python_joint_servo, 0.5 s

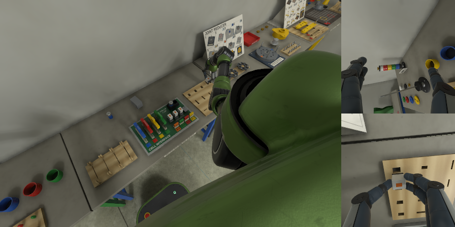R joints 52 44 49 31 -70 123, 539 -715 67, -3 0 -100, -100 -1 3, 21, tips 0 -18 144, 12 20 146, -12 20 146. L joints 37 6 131 0 -109 0, 498 530 266, 75 56 -37, -29 -22 -93, 126, tips 0 75 145, 12 -74 147, -12 -74 147. Torso joints 655. Base. Head -37 57. Camera 89 -44 807, 43 -33 -84, -60 -80 0
right.servo_j([0.899, 0.766, 0.861, 0.547, -1.229, 2.147])
right.gripper.move(0.021)
right.move_thumb(0.000, -0.018, 0.144)
right.move_index(0.012, 0.020, 0.146)
right.move_middle(-0.012, 0.020, 0.146)
left.servo_j([0.645, 0.106, 2.292, 0.006, -1.901, 0.000])
left.gripper.move(0.126)
left.move_thumb(0.000, 0.075, 0.145)
left.move_index(0.012, -0.074, 0.147)
left.move_middle(-0.012, -0.074, 0.147)
torso.move(0.655)
base.move(0.000, 0.000, 0.000)
head.move(-0.648, 0.999)

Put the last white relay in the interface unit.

right.servo_j([0.802, 0.416, 1.507, 0.461, -1.456, 2.382])
right.gripper.move(0.006)
right.move_thumb(0.000, 0.007, 0.132)
right.move_index(0.012, -0.001, 0.138)
right.move_middle(-0.012, -0.003, 0.136)
head.move(-0.645, 1.000)
